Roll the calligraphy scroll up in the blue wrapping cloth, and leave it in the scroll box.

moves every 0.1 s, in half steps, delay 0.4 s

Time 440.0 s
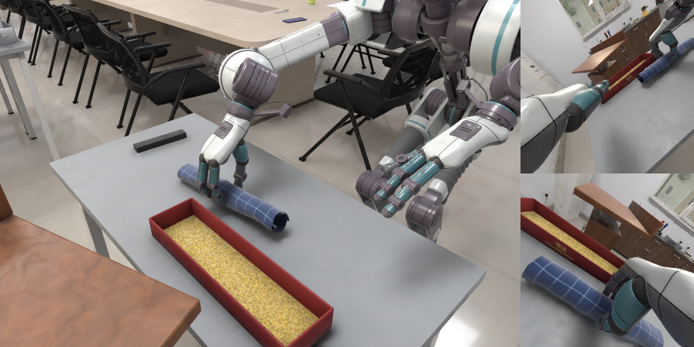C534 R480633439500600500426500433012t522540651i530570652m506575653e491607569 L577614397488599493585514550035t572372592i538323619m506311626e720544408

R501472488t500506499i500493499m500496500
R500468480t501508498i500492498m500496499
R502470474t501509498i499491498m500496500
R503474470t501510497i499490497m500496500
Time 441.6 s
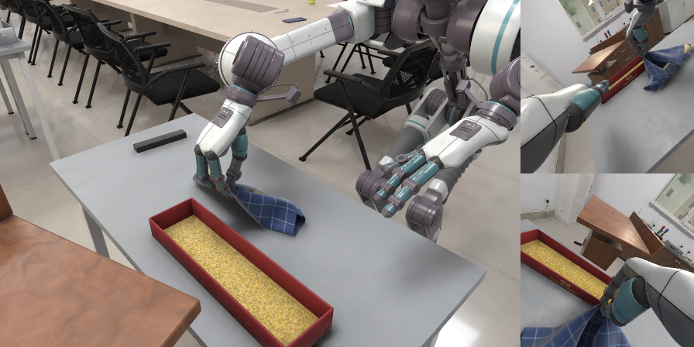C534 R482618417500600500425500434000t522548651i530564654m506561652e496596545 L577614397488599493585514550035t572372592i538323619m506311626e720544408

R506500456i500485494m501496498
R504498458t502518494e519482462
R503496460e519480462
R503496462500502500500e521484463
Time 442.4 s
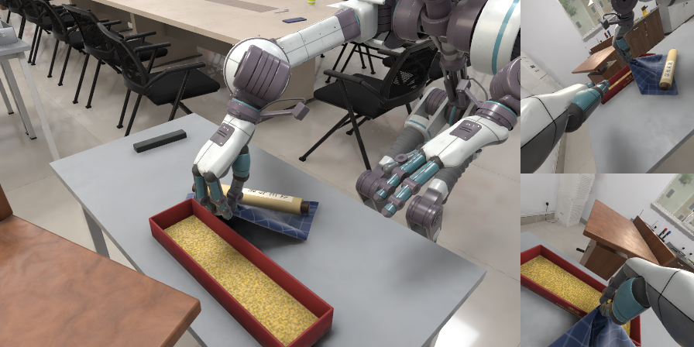C534 R484618398501600501425501434000t522548652i532563655m507560653e505591528 L577614397488599493585514550035t572372592i538323619m506311626e720544408

R502504474
R500510477
R500514480
R501518483
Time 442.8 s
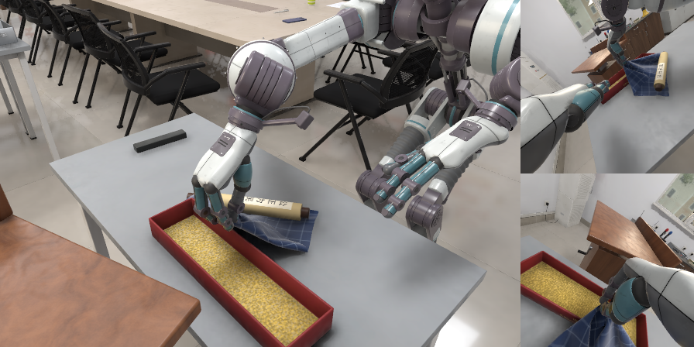C534 R484618391500600500425500434000t522548652i532563655m507560653e510589521 L577614397488599493585514550035t572372592i538323619m506311626e720544408

R502520484
R501518486
R501514486
R502508491
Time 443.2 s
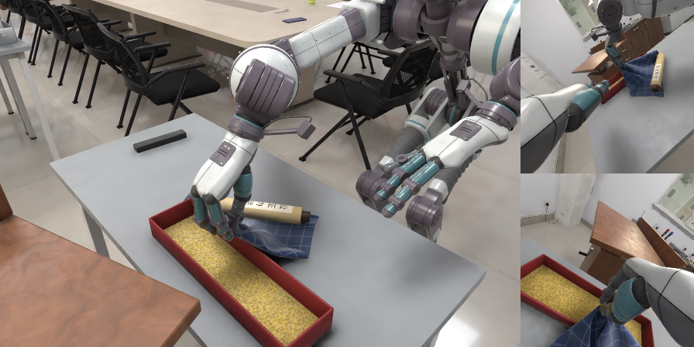C534 R485620386500600500425500434000t522548652i532563655m507560653e513589517 L577614397488599493585514550035t572372592i538323619m506311626e720544408

hold
R500500500
hold
R500500500500502500500
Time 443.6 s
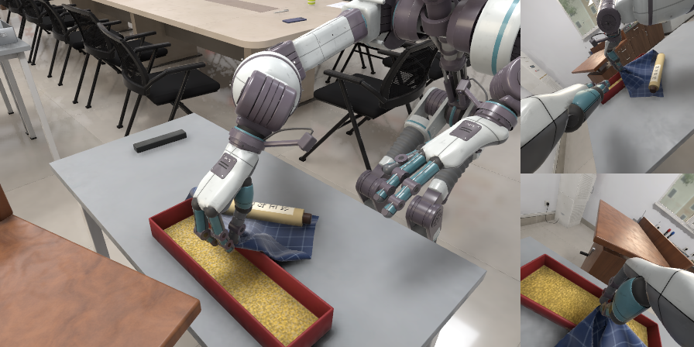C534 R485624384500600500425500434000t522548652i532563655m507560653e515589515 L577614397488599493585514550035t572372592i538323619m506311626e720544408

hold
hold
hold
hold
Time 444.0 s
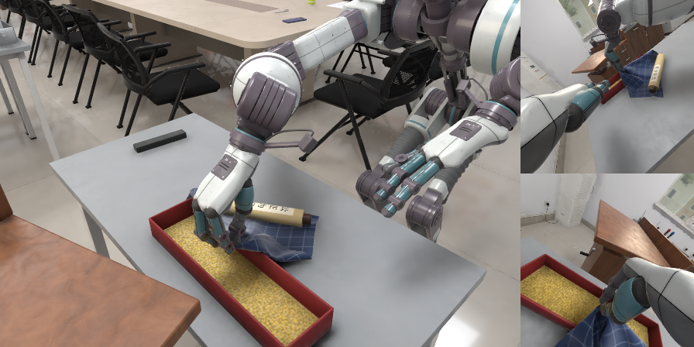C534 R485624384500600500424500435000t522548652i532563655m507560653e515589515 L577614397488599493585514550035t572372592i538323619m506311626e720544408

hold
R500504500t501513495i498491496m499501499
R501508498t500496499i498509500m499514501
R500508497t499478501i499523501m499528503
R498504499t500473502i499525501m500530502
R499498502t499478502i500518500
R499492502t500490500i500512499m500510500
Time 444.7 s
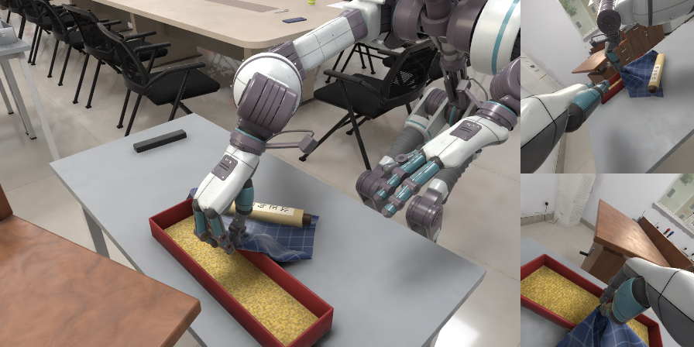C534 R485624384500600500424500435000t522548652i531565654m506564652e515590515 L577614397488599493585514550035t572372592i538323619m506311626e720544408

R501480506500498500500
R503474510500496500500
R503474515500494500500e482488517
R504478521500492500500
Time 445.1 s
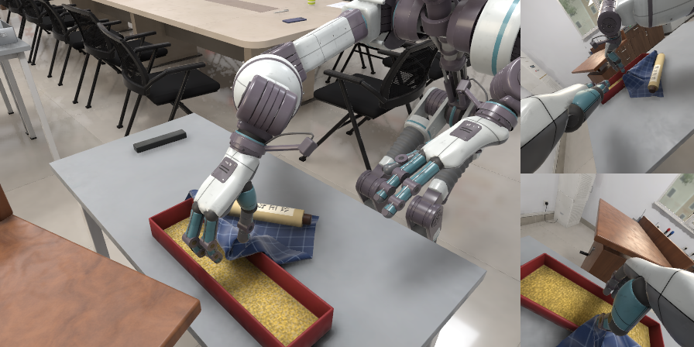C534 R485624384500600500424500435051t521521654i530591655m506594654e515590515 L577614397488599493585514550035t572372592i538323619m506311626e720544408

R504486528501490498500
R506496532501488498500
R507500538501484498500
R508498546501480498500
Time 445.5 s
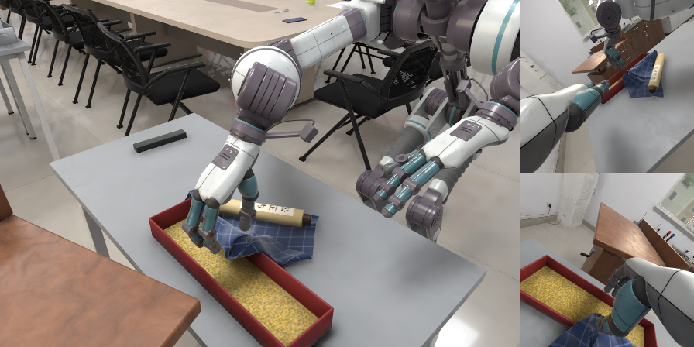C534 R485619387499600500427499432054t522520653i530595654m506595655e512588518 L577614397488599493585514550035t572372592i538323619m506311626e720544408

R507496553500478500500
R508498556498478499500
R508500556500478497500
R508500556502476497500
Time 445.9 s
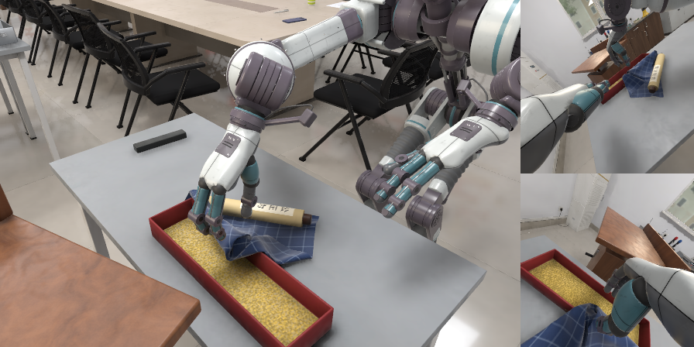C534 R487618395499600500436500424054t522520653i530595654m506595655e505591527 L577614397488599493585514550035t572372592i538323619m506311626e721544408

R510500556502478497500e472508557
R510500553501480498500
R510504550501482498500
R509508544501484498500
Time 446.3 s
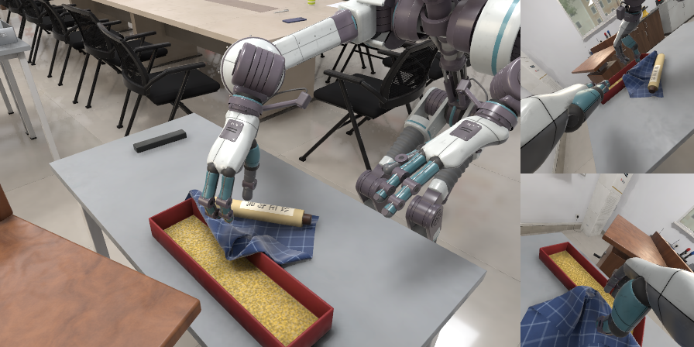C534 R488618406499600499447499415054t522520653i530595654m506595655e500595538 L577614397488599493585514550035t572372592i538323619m506311626e721544408

R507518540501486498500
R505524536501488498500
R506526532501490498500
R508524529501490498500
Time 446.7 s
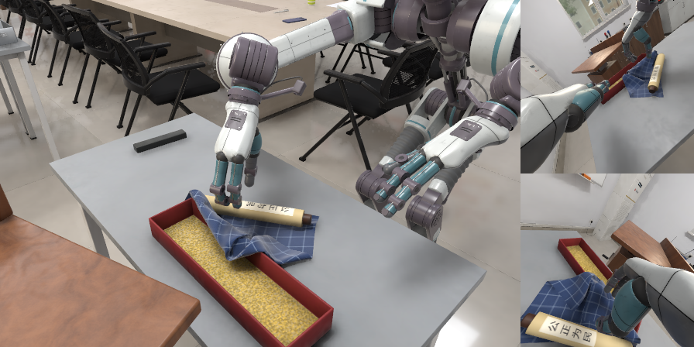C534 R491619418499600500462500408054t522520653i530595654m506595655e494599552 L577614397488599493585514550035t572372592i538323619m506311626e721544408

R506520525501492498500
R503518520498494499500
R502512511
hold
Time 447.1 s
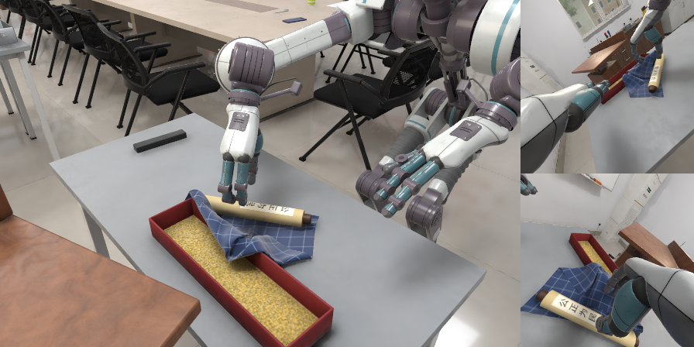C534 R492623425499600500468500405054t522520653i530595654m506595655e493602558 L577614397488599493585514550035t572372592i538323619m506311626e721544408

hold
R501500498
hold
R500506500
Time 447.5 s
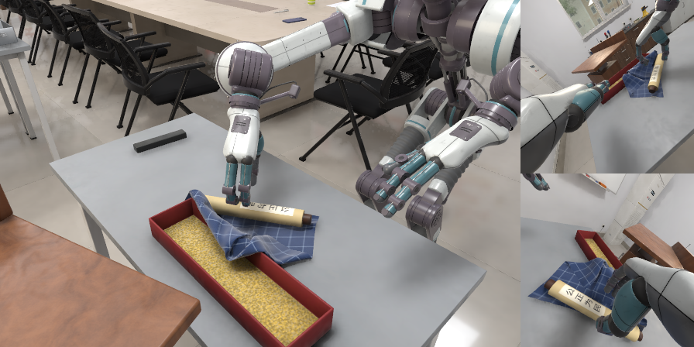C534 R493626428500600499472499404054t522520653i530595654m506595655e492605563 L577614397488599493585514550035t572372592i538323619m506311626e721544408

R498512499
R498518499503500500500
R500522497
R501524498
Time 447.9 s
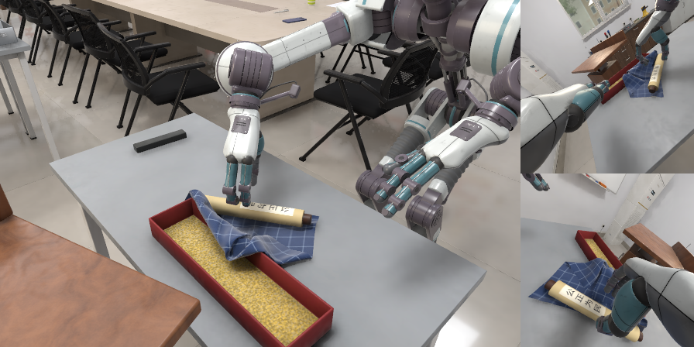C534 R493627428500600500472500404054t522520653i530595654m506595655e492605563 L577614397488599493585514550035t572372592i538323619m506311626e720544408

R500526500e501506506
R500526500
R500526500
R500526500
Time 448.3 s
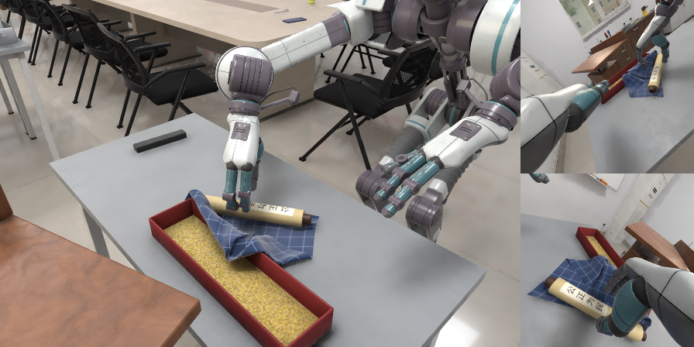C534 R493631428500600501472501404054t522520653i530595654m506595655e492606562 L577614397488599493585514550035t572372592i538323619m506311626e720544408

R498522499500498500500
R498518499
R501514498
R500508500
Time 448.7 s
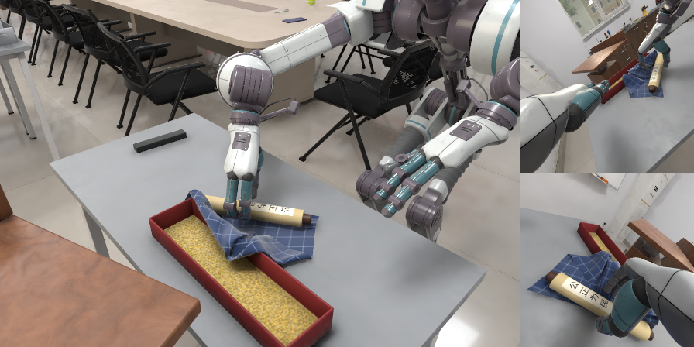C534 R493636428500600501472501404054t522520653i530595654m506595655e493608563 L577614397488599493585514550035t572372592i538323619m506311626e720544408

hold
hold
R500500500
Rt500503500i500499500m500498500
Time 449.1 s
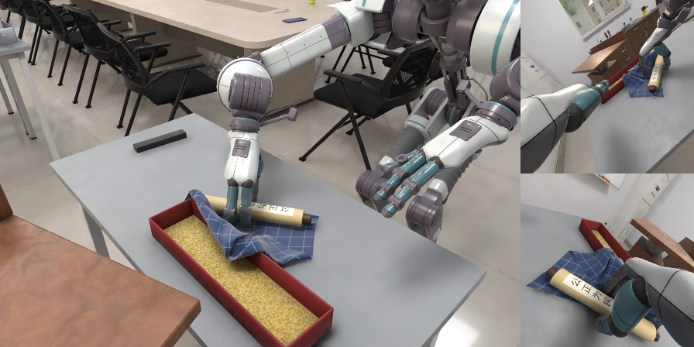C534 R493640427500600501473501404054t522520653i530595654m506595655e494610564 L577614397488599493585514550035t572372592i538323619m506311626e720544408

Rt500506500i500495500m500495500
Rt500506500m500495500
Rt500504500i500495500m500495500
Rt500504500i500496500m500495500
Rt500499500i500496500m500494500
Ri500496500m500494500
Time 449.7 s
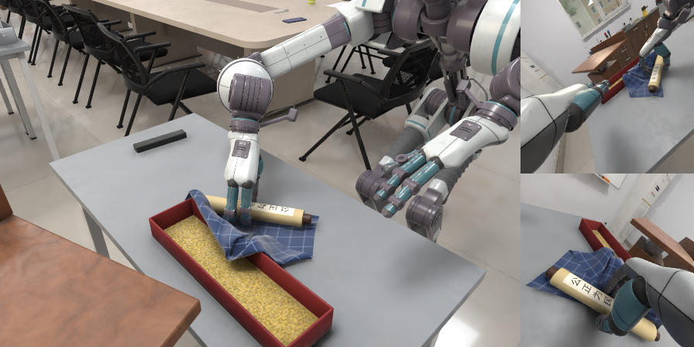C534 R492640427500600501473501404045t522525653i530591654m506591655e494611564 L577614397488599493585514550035t572372592i538323619m506311626e720544408

Ri500496500m500494500
Ri500496500m500499500
Rt500499500i500496500
Ri500496500
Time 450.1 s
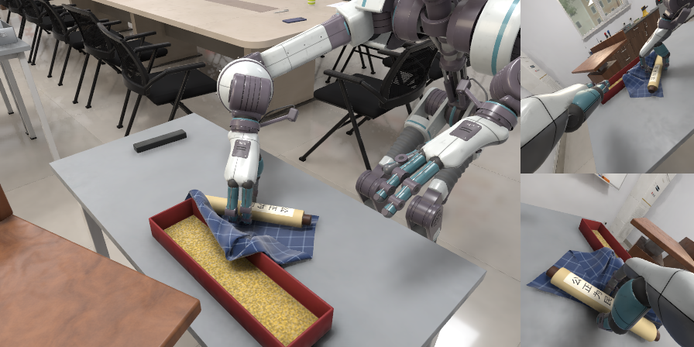C534 R493640427500600501473501404039t522526653i530587654m506585655e494611564 L577614397488599493585514550035t572372592i538323619m506311626e720544408

Rt500505499i500498499m500497499
Rt501514498i500494498m500494498
Rt501521496i499489497m500492498
Rt502521496i499488497
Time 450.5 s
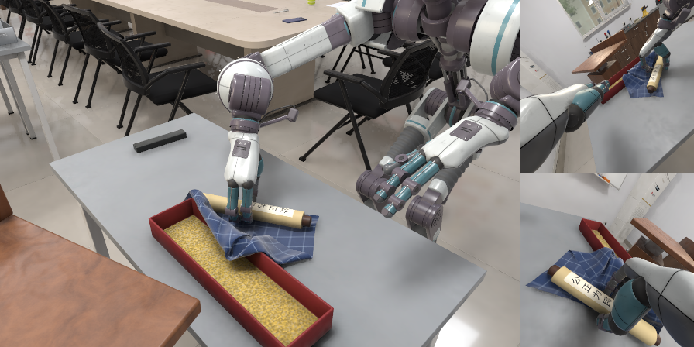C534 R492640427500600501473501404038t521524653i530582655m506583655e494611564 L577614397488599493585514550035t572372592i538323619m506311626e720544408

Rt502521495i500486496m501492497
R500492500i500486496m501492497
R500486503
R502478507
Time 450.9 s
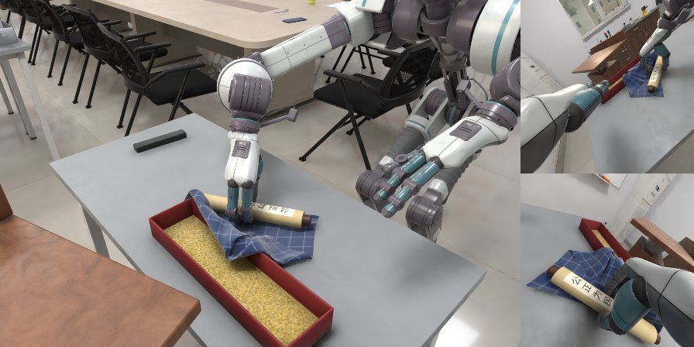C534 R492640427500600501473501404033t521528653i530581654m505581654e494611564 L577614397488599493585514550035t572372592i538323619m506311626e720544408

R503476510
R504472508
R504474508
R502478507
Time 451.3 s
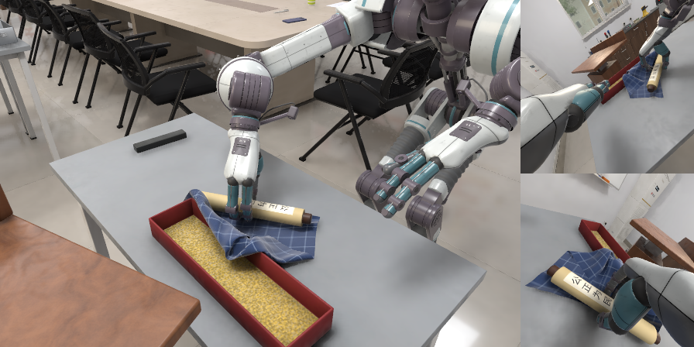C534 R492638428500600501473501404033t522528653i530581654m506581654e493610564 L577614397488599493585514550035t572372592i538323619m506311626e720544408

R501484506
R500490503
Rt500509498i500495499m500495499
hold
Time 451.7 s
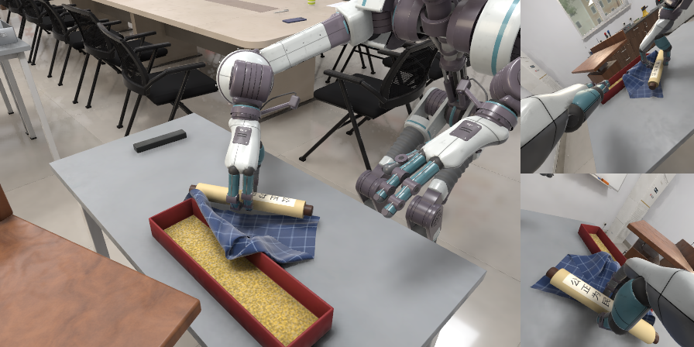C534 R493632430500600501473501404033t522528653i530581654m506581654e492608565 L577614397488599493585514550035t572372592i538323619m506311626e720544408

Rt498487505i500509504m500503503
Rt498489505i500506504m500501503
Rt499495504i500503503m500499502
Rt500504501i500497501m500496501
